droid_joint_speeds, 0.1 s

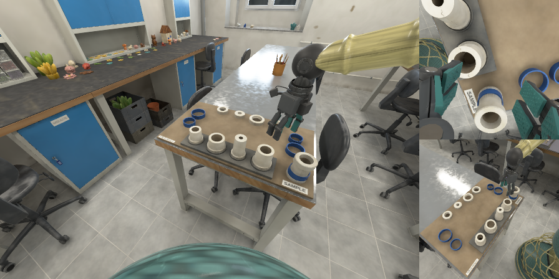R joints 159 44 29 123 -53 -68 16, 576 -261 1053, 1 0 -100, 51 -86 0, 82. Torso joints 546. Base. Camera 133 0 1401, 74 1 -67, 2 -100 0

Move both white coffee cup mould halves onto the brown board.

[-0.16, -0.05, 0.16, 0.16, -0.08, 0.10, -0.46, 0.27, 0.001, 0.000, 0.000, 0.00]
